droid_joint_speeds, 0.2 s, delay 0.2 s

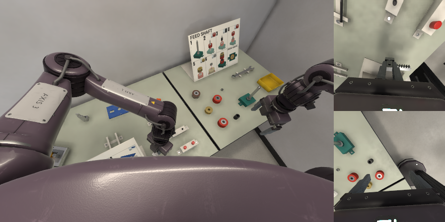R joints 121 89 -132 113 -79 -4 -156, 360 -422 193, 0 0 -100, -100 0 0, 110. L joints 81 9 -118 109 -71 -8 -31, 257 41 77, -15 14 -98, -66 -75 -1, 16. Torso joints 852. Base. Camera 120 -4 725, 48 0 -88, -1 -100 0

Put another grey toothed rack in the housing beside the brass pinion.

[0.00, -0.01, 0.00, 0.00, 0.00, 0.00, 0.01, 0.00, 0.05, 0.10, 0.01, -0.13, 0.03, 0.09, -0.19, 1.00, 0.000, 0.000, 0.000, 0.00]
